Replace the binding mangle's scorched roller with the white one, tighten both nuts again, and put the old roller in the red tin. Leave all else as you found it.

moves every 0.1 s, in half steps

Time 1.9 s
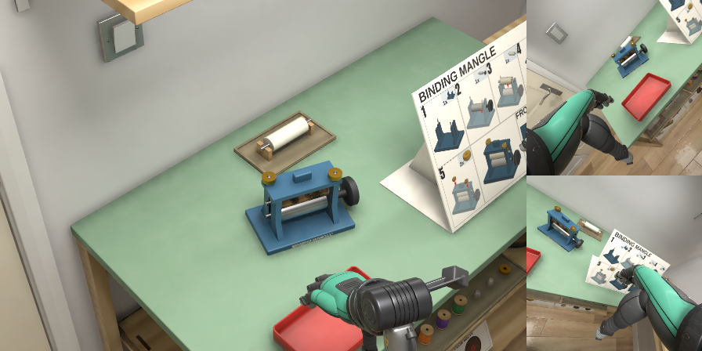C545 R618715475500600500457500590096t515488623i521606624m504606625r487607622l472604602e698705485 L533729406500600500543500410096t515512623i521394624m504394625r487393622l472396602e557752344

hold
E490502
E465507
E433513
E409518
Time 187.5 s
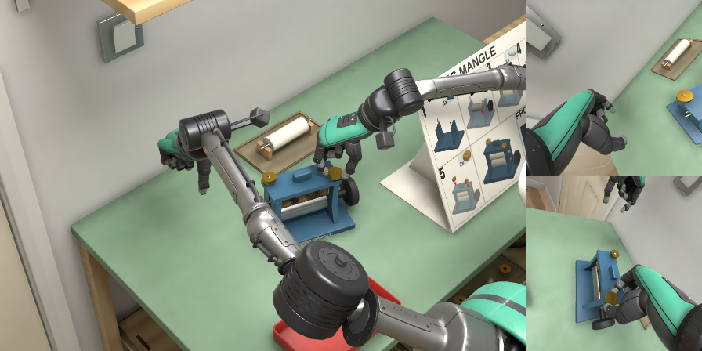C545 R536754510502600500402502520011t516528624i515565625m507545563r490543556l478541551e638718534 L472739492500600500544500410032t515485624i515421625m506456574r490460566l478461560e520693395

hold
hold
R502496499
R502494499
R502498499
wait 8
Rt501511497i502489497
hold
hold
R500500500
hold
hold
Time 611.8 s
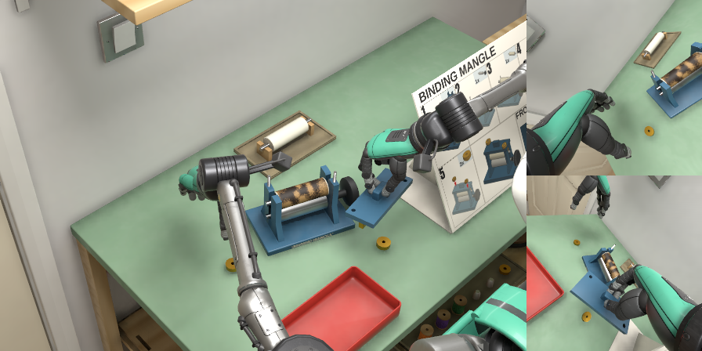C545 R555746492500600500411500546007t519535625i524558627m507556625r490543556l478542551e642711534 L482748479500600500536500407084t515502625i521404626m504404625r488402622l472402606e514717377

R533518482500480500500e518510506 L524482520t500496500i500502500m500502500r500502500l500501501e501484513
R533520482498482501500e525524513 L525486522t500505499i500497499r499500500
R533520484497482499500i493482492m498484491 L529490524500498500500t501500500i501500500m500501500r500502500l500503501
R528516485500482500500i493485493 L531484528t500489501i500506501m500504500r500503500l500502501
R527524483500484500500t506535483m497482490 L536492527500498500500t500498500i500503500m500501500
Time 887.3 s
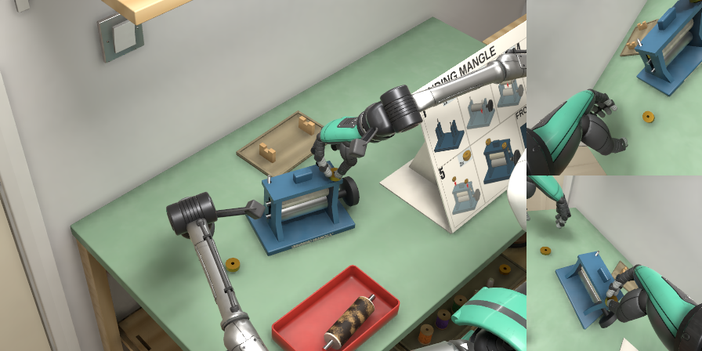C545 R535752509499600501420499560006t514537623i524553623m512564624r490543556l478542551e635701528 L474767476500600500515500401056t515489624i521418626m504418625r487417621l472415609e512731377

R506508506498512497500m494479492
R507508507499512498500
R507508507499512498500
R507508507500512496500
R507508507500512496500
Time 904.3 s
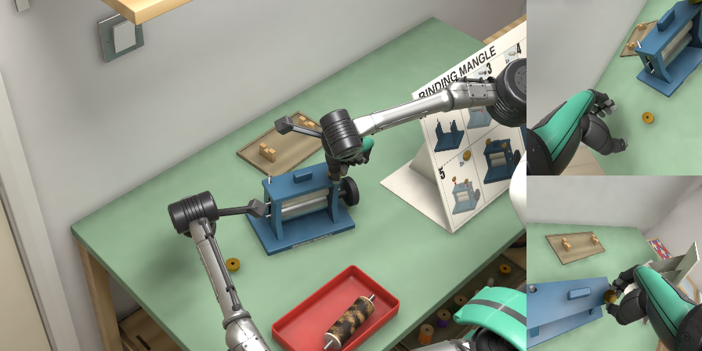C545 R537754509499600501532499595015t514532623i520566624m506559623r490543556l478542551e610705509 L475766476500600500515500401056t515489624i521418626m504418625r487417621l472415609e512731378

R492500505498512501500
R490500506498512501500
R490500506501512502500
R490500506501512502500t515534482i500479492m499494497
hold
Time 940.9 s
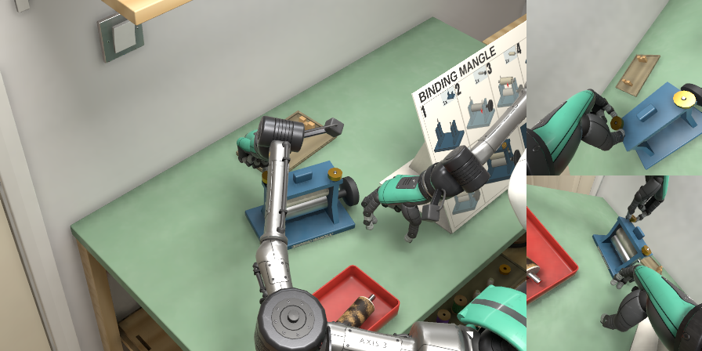C545 R562772490500600500413500550059t515510624i524584626m506584625r490540566l479539560e647706534 L504753507500600500530500405013t516473624i515434625m507456570r490460563l478460557e512724401

Lt498488498i502513498
Lt497488497i502512497
Lt497488497i503512496
Lt496487497i504513496
Lt496486497i505513496
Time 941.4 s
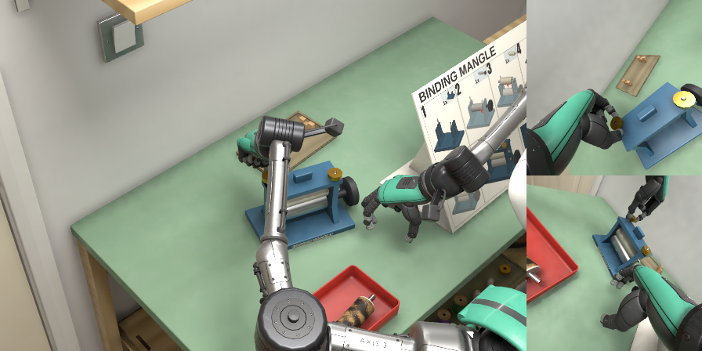C545 R562772490500600500413500550059t515510624i524584626m506584625r490540566l479539560e647706534 L504753507500600500530500405011t513472624i518436626m507456570r490460563l478460557e512724401

Lt496485497i504514496
Lt497484497i503514496
Lt499484498i502515497
Lt501484498
Lt496497500i503503500
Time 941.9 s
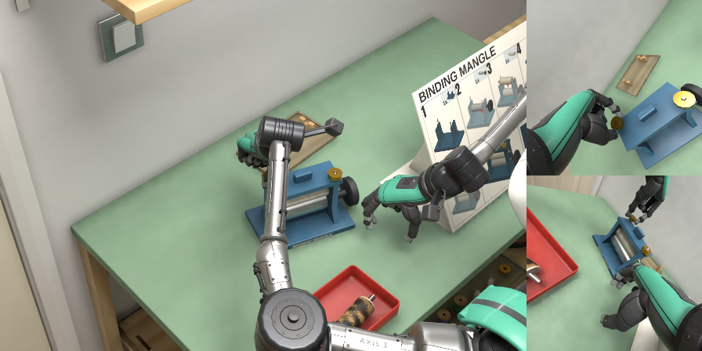C545 R562772490500600500413500550059t515510624i524584626m506584625r490540566l479539560e647706534 L504753507500600500530500405004t503467625i528440626m507456570r490460563l478460557e512724401

Lt496500500i504499500
Lt496502500i504498500
Lt500504500i500496500
Lt507507500i493493500
Lt514508500i486492500
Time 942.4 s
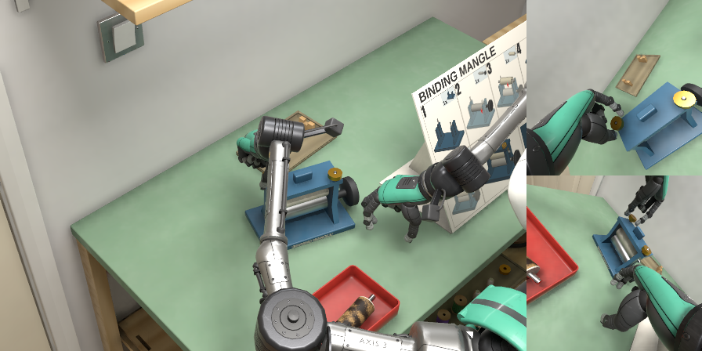C545 R562772490500600500413500550059t515510624i524584626m506584625r490540566l479539560e647706534 L504753507500600500530500405009t501470625i529436626m507456570r490460563l478460557e512724401

Lt516506500i486494500
Lt511501499i491500499
Lt505493498i497507498
Lt501487498i500513498
Lt500487498i501514498
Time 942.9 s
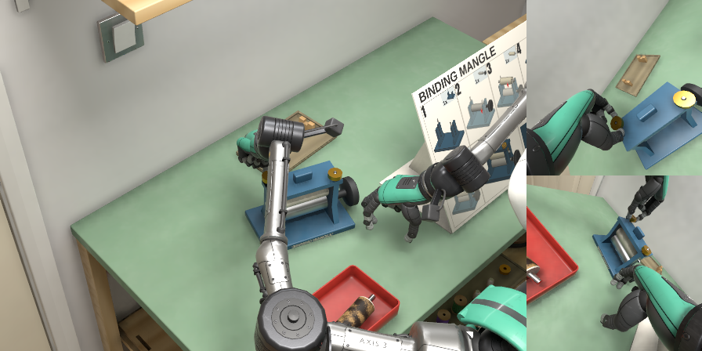C545 R562772490500600500413500550059t515510624i524584626m506584625r490540566l479539560e647706534 L504753507500600500530500405012t516472624i515435625m507456570r490460563l478460557e512724401

Lt498488497i502513497
Lt497488497
Lt496487497i504513496
Lt496486497i505513496
Lt495485497i505513496
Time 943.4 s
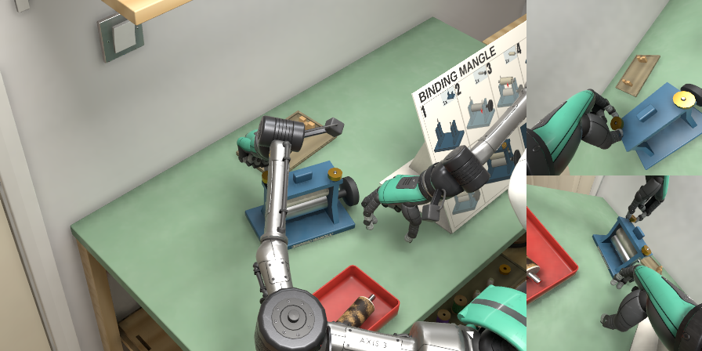C545 R562772490500600500413500550059t515510624i524584626m506584625r490540566l479539560e647706534 L504753507500600500530500405011t512472625i519436626m507456570r490460563l478460557e512724401

Lt496484497i504514496
Lt498484497i503515496
Lt500484498
Li498514496
Lt496499500i503501500
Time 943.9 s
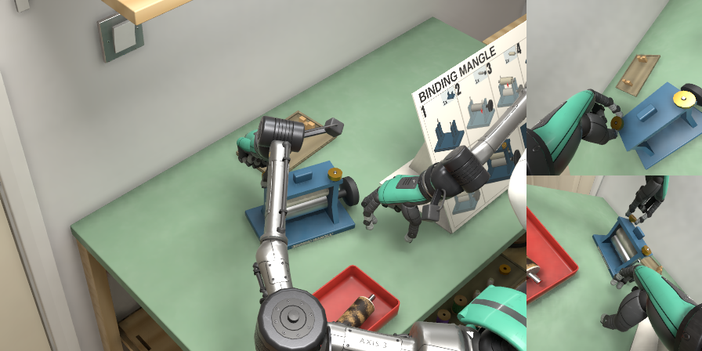C545 R562772490500600500413500550059t515510624i524584626m506584625r490540566l479539560e647706534 L504753507500600500530500405003t502466624i528441626m507456570r490460563l478460557e512724401

Lt495502500i505498500
Lt497503500i503497500
Lt504507500i497494500
Lt512508500i489492500
Lt516507500i484493500
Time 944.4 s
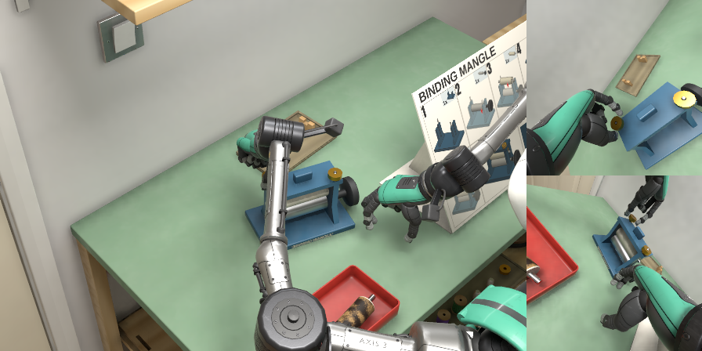C545 R562772490500600500413500550059t515510624i524584626m506584625r490540566l479539560e647706534 L504753507500600500530500405012t503472625i527434626m507456570r490460563l478460557e512724401

Lt514503500i488497500
Lt507497499i494504499
Lt503490498i500511498
Lt501486497i502515497
Lt498488497
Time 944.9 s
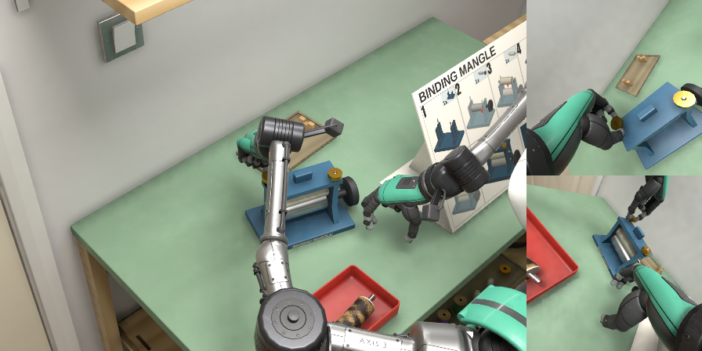C545 R562772490500600500413500550059t515510624i524584626m506584625r490540566l479539560e647706534 L504753507500600500530500405012t516473624i515435625m507456570r490460563l478460557e512724401

Lt497488497
Lt497488498i503512497
Lt496487497i504513496
Lt496486497i505513496
Lt496485497i505514496
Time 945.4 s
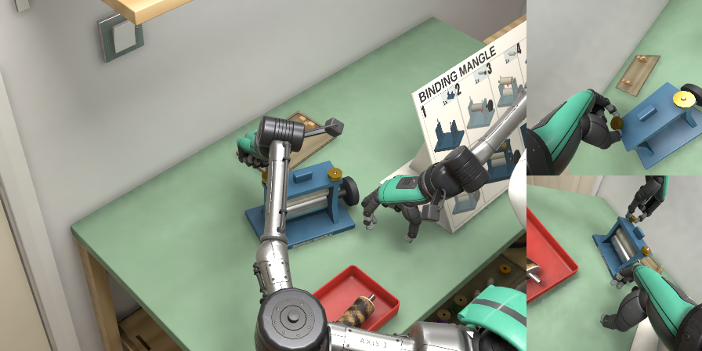C545 R562772490500600500413500550059t515510624i524584626m506584625r490540566l479539560e647706534 L504753507500600500530500405010t510471624i521436626m507456570r490460563l478460557e512724401

Lt497484498i503515497
Lt499483498i501515496
Lt501484498i499514496
Lt496497500i503502500
Lt495501500i504499500
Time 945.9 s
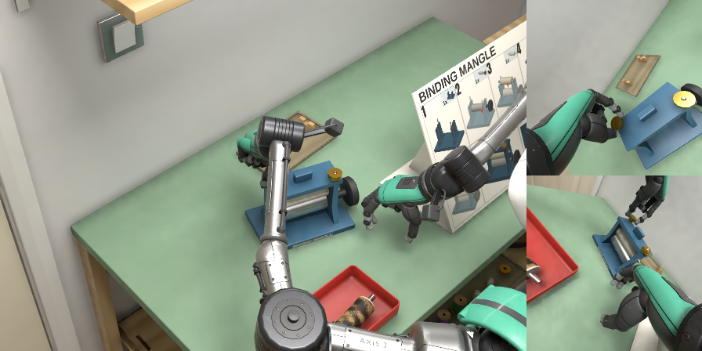C545 R562772490500600500413500550059t515510624i524584626m506584625r490540566l479539560e647706534 L504753507500600500530500405003t500466625i529440626m507456570r490460563l478460557e512724401

Lt497502500i504498500
Lt501505500i499495500
Lt509508500i492492500
Lt515508500i485492500
Lt515506500i486495500
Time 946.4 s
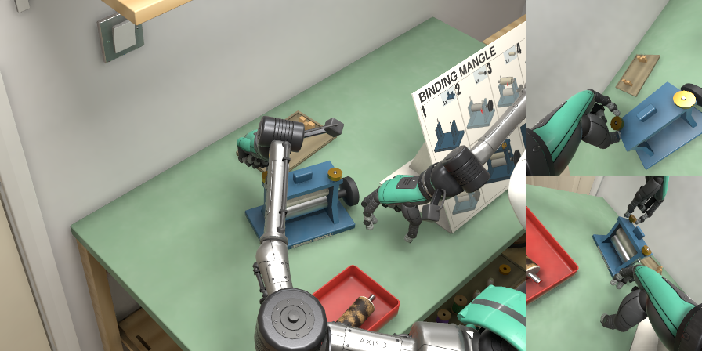C545 R562772490500600500413500550059t515510624i524584626m506584625r490540566l479539560e647706534 L504753507500600500530500405016t510475625i520431626m507456570r490460563l478460557e512724401

Lt510500499i492502499
Lt504492498i498509498
Lt501486497i501514497
Lt498487497i502513497
hold
Lt497488497i503512497
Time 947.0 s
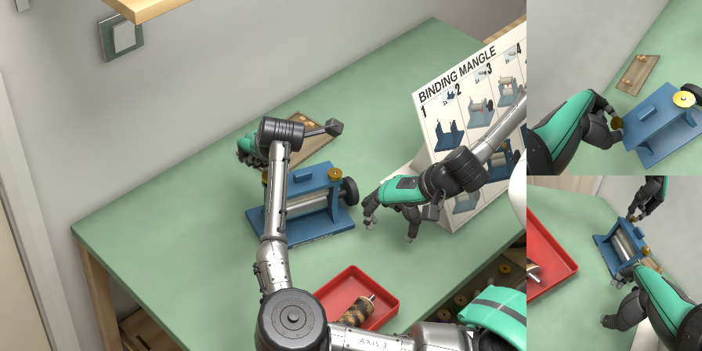C545 R562772490500600500413500550059t515510624i524584626m506584625r490540566l479539560e647706534 L504753507500600500530500405011t515472624i516435625m507456570r490460563l478460557e512724401

Lt497487498i504513497
Lt496486498i505513497
Lt496485497i505514496
Lt496484497i503514496
Lt498484497i501515496
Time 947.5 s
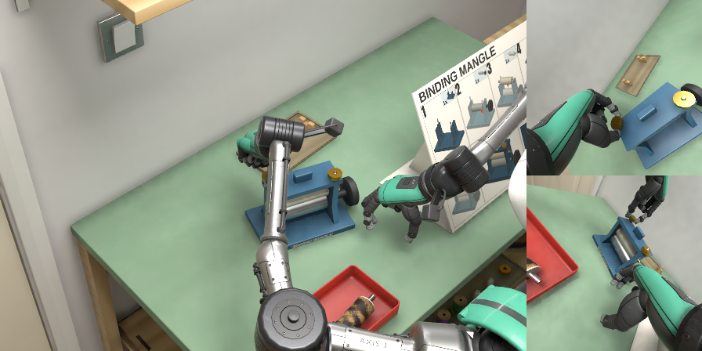C545 R562772490500600500413500550059t515510624i524584626m506584625r490540566l479539560e647706534 L504753507500600500530500405008t506470624i524438626m507456570r490460563l478460557e512724401

Lt501484498i500515496
Lt496497500i503503500
Lt496500500i504500500
Lt496502500i504498500
Lt499503500i501496500
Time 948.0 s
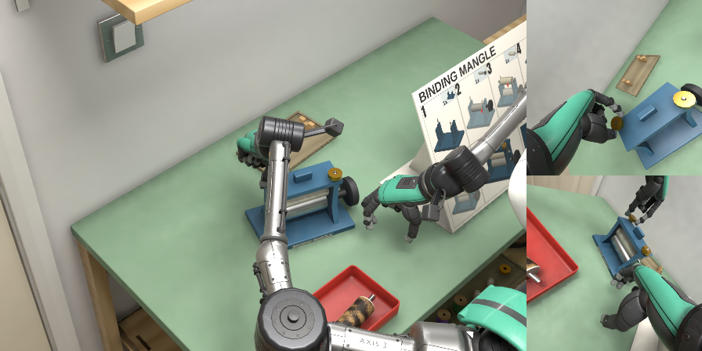C545 R562772490500600500413500550059t515510624i524584626m506584625r490540566l479539560e647706534 L504753507500600500530500405004t499467624i530440626m507456570r490460563l478460557e512724401

Lt506507500i495493500
Lt513508500i487492500
Lt516507500i484494500
Lt512502500i489499500
Lt506495499i496506499
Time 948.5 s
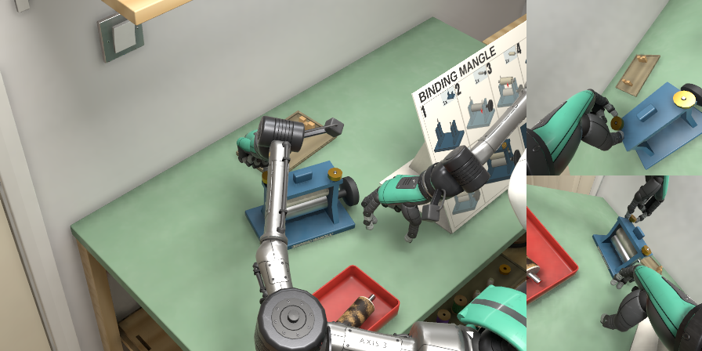C545 R562772490500600500413500550059t515510624i524584626m506584625r490540566l479539560e647706534 L504753507500600500530500405017t515476625i515431626m507456570r490460563l478460557e512724401

Lt502488498i501512498
Lt501486497i502514497
Lt498488497
Lt497488497i502512497
Lt496488497i503513496
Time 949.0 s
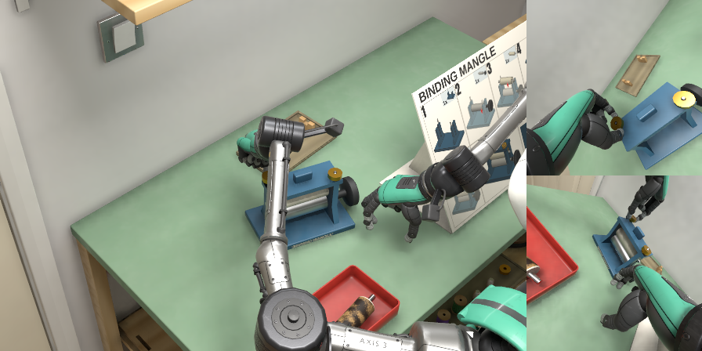C545 R562772490500600500413500550059t515510624i524584626m506584625r490540566l479539560e647706534 L504753507500600500530500405011t514472624i516435626m507456570r490460563l478460557e512724401

Lt496487497i504513496
Lt496486497i505514496
Lt496484497i505514496
Lt497483498i503515497
Li501515496
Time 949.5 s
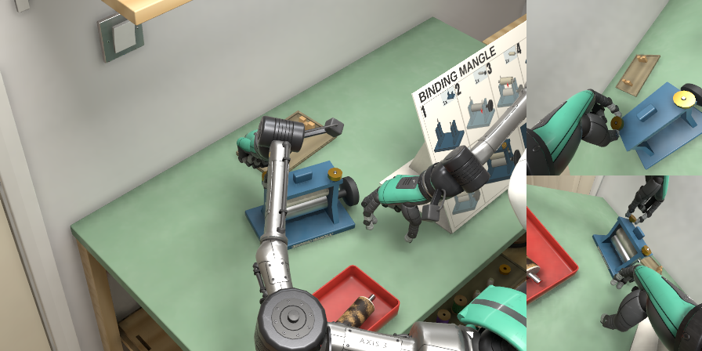C545 R562772490500600500413500550059t515510624i524584626m506584625r490540566l479539560e647706534 L504753507500600500530500405006t504468625i526439626m507456570r490460563l478460557e512724401

Lt502485498
Lt496498500i503502500
Lt495501500i505499500
Lt496503500i503498500
Lt503506500i498494500
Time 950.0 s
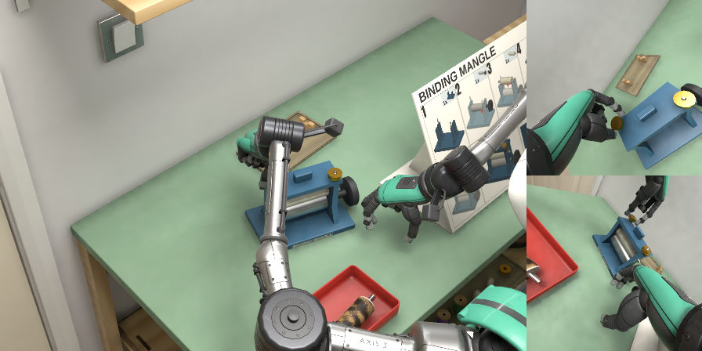C545 R562772490500600500413500550059t515510624i524584626m506584625r490540566l479539560e647706534 L504753507500600500530500405006t498468625i532439626m507456570r490460563l478460557e512724401

Lt510508500i490492500
L502500499t516508500i485493500
Lt514504499i487497499
Lt509498499i493503499
Lt504490498i499509498
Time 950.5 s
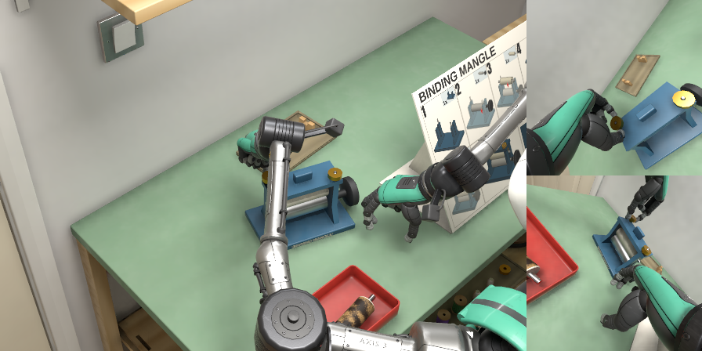C545 R562772490500600500413500550059t515510624i524584626m506584625r490540566l479539560e647706534 L504753507500600500530500405014t516474624i515433625m507456570r490460563l478460557e512724401

Lt501486498i501514498
Lt498488498i502513498
Lt497488497i502513497
Lt497488497i504513496
Lt496487497i504513496
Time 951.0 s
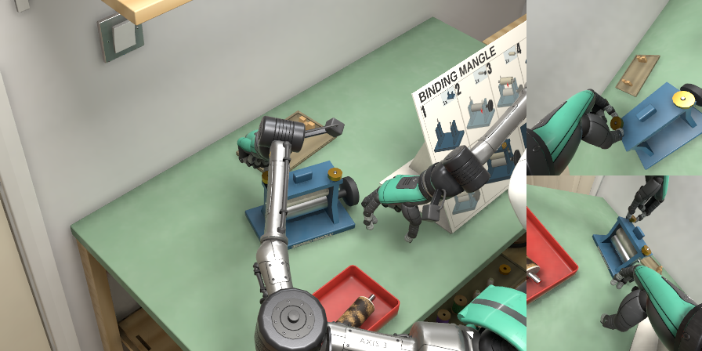C545 R562772490500600500413500550059t515510624i524584626m506584625r490540566l479539560e647706534 L504753507500600500530500405011t514472624i517435626m507456570r490460563l478460557e512724401

Lt496486497i505513496
Lt496485497i504514496
Lt497484497i504515496
Lt499484498i502515496
Lt501484498i500515496
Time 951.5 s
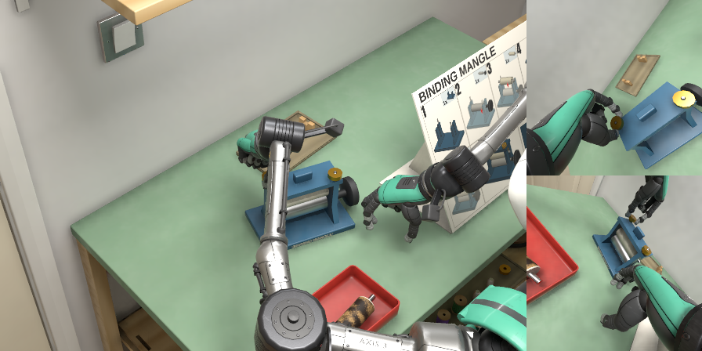C545 R562772490500600500413500550059t515510624i524584626m506584625r490540566l479539560e647706534 L504753507500600500530500405005t503467624i528440626m507456570r490460563l478460557e512724401

L500500500t496497500i502502500
Lt495500500i503499500
Lt496502500i504498500
Lt500504500i500496500
Lt507508500i493493500
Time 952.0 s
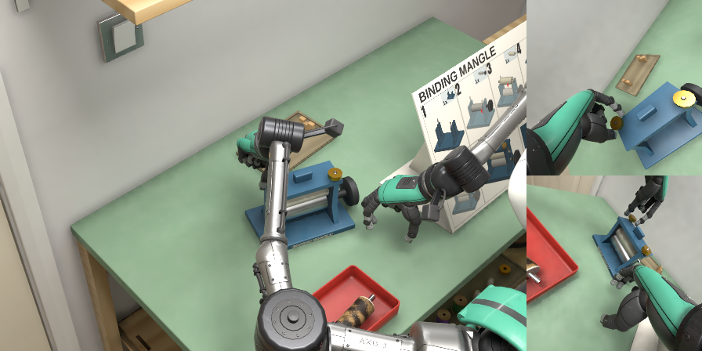C545 R562772490500600500413500550059t515510624i524584626m506584625r490540566l479539560e647706534 L504754507500600500530500405007t499469625i531438626m507456570r490460563l478460557e512724401

Lt514508500i486492500
Lt516506500i485494500
Lt511501499i491500499
Lt505494499i497507499
Lt502488498i501513498
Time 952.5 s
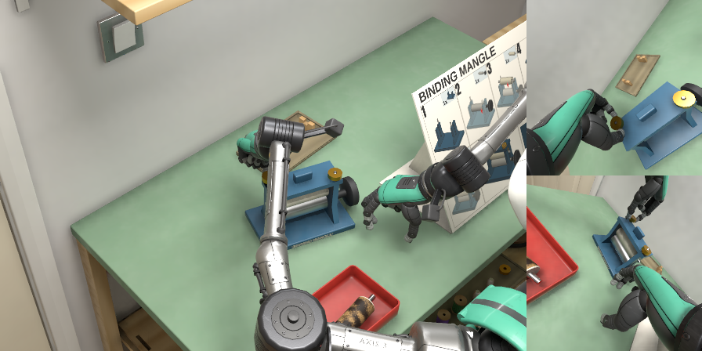C545 R562772490500600500413500550059t515510624i524584626m506584625r490540566l479539560e647706534 L504754507500600500530500405013t516473624i515434625m507456570r490460563l478460557e512724401

Lt501486498i502514498
Lt498488497i502513497
Lt497488497
Lt496488497i503513496
Lt496487497i505513496
Lt495486497i505514496
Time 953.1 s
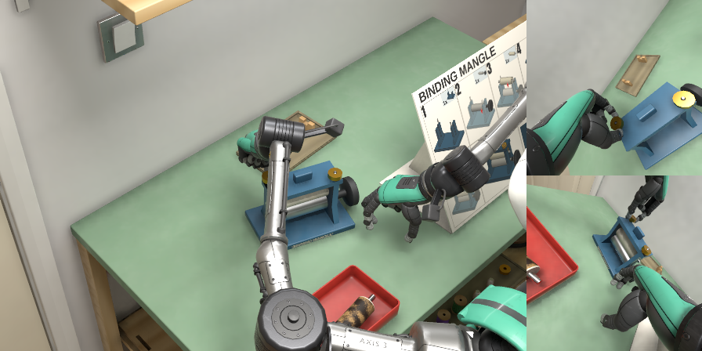C545 R562772490500600500413500550059t515510624i524584626m506584625r490540566l479539560e647706534 L504753507500600500530500405011t512472625i518436626m507456570r490460563l478460557e512724401

Lt496484497i504514496
Lt498484498i503515496
Lt500484498i501515496
Li499514496
Lt496499500i503501500
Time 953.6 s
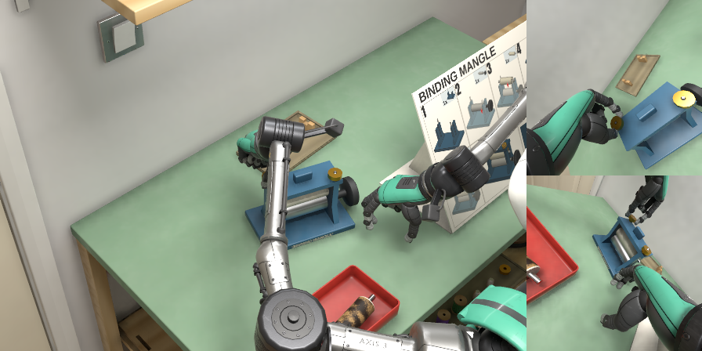C545 R562772490500600500413500550059t515510624i524584626m506584625r490540566l479539560e647706534 L504753507500600500530500405003t502466624i528440626m507456570r490460563l478460557e512724401

Lt495502500i505498500
Lt497504500i502497500
Lt504507500i497494500
Lt512508500i489492500
Lt516507500i484493500
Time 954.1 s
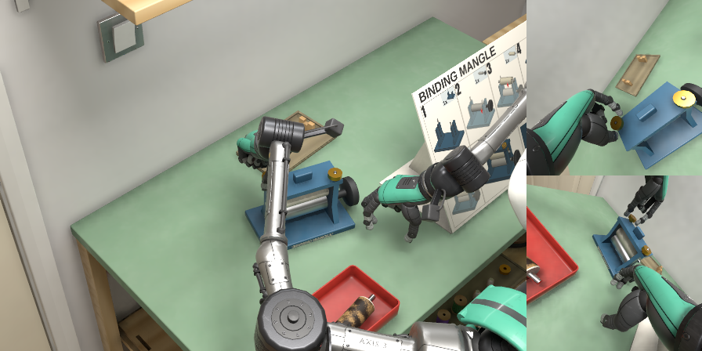C545 R562772490500600500413500550059t515510624i524584626m506584625r490540566l479539560e647706534 L504754507500600500530500405012t504472625i527434626m507456570r490460563l478460557e512724401

Lt513503500i488498500
Lt507496499i494505499
Lt503489498i500511498
Lt501486497i502514497
Lt498488497i502513497
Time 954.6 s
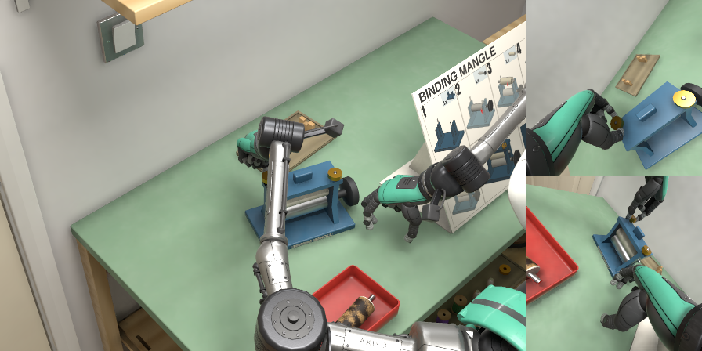C545 R562772490500600500413500550059t515510624i524584626m506584625r490540566l479539560e647706534 L504754507500600500530500405012t516472624i515435625m507456570r490460563l478460557e512724401

Lt497488497
Lt497488497i503513497
Lt496487497i504513496
Lt496486497i505514496
Lt496485497i505514496
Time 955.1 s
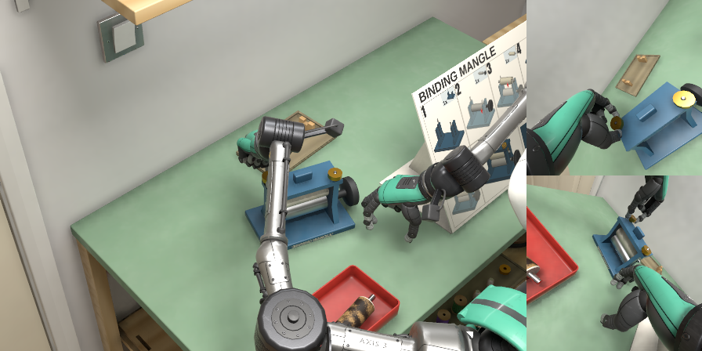C545 R562772490500600500413500550059t515510624i524584626m506584625r490540566l479539560e647706534 L504753507500600500530500405010t509471624i521436626m507456570r490460563l478460557e512724401

Lt497484498i504515497
Lt499484498i502515496
Lt501484498i499515496
Lt497498500i503502500
Lt495501500i504499500
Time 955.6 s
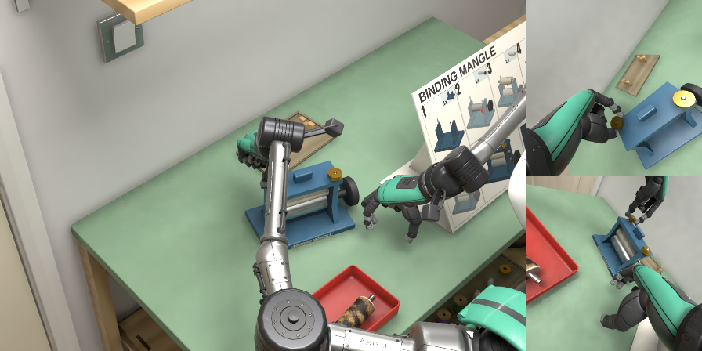C545 R562772490500600500413500550059t515510624i524584626m506584625r490540566l479539560e647706534 L504753507500600500530500405003t500466624i530441626m507456570r490460563l478460557e512724401

Lt496503500i503498500
Lt501505500i499495500
Lt509508500i492492500
Lt515508500i485492500
Lt516506500i486495500
